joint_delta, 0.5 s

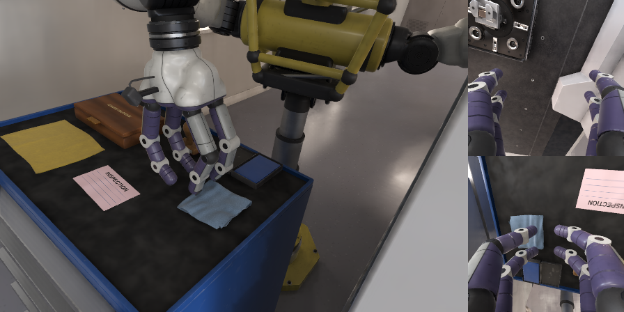R joints 110 17 -102 74 114 -79 157, 804 -40 46, 4 19 -98, -21 -96 -19, 40, tips 30 -33 235, 29 33 234, -29 33 235, -29 -33 234. L joints 2 114 2 87 -66 95 -91, 517 866 134, 0 0 -100, 0 -100 0, 202, tips 29 117 235, 29 -117 234, -29 -117 234, -29 117 234. Torso joints 549. Camera 1250 206 417, -79 -29 -54, -40 91 10

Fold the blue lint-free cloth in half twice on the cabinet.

R523426458438492394500499t500500500i500500500m500500500r500500500 L500500500500500500500500
